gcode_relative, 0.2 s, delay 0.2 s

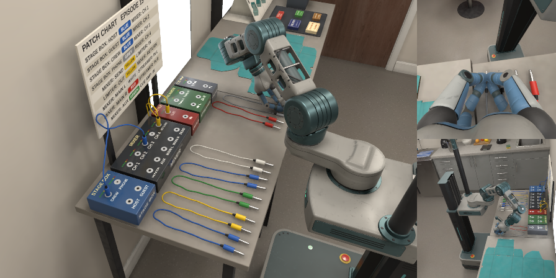R 330 -317 876, -68 10 -72, 61 62 -49, 4, tips 0 -9 157, 10 0 157, 0 14 156, -14 0 156. Base. Camera 215 845 1758, 24 -69 -68, -94 -35 2

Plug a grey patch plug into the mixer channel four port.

G91 G1 X0.1 Y-0.1 Z4.1 A0.0 B0.0 C0.0 S0.0
